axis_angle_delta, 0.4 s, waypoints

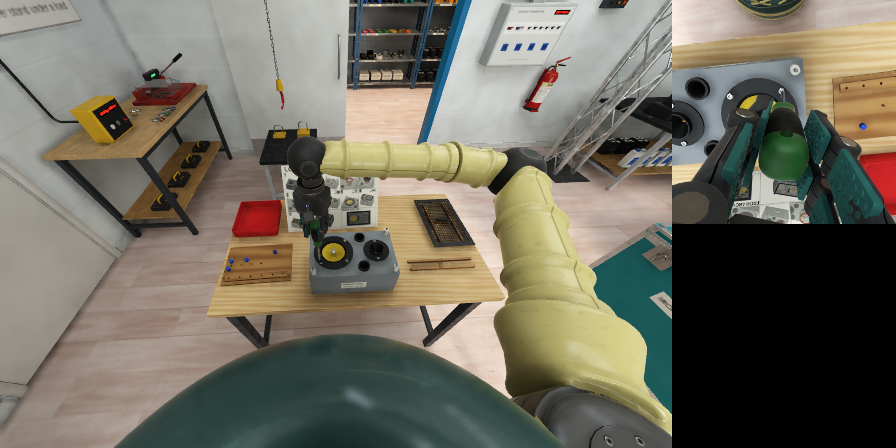R 550 14 318, 0 -1 -100, 41 91 -1, 31. Base. Head -5 48. Camera 128 -7 807, 67 -6 -74, -9 -100 0

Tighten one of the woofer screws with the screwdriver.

position: -0.1 -0.2 0.1; rotation: 0.00 0.01 1.00 47.6; gripper: 0.0
base: 0.0 0.0 0.0
head: 0.8 -0.1
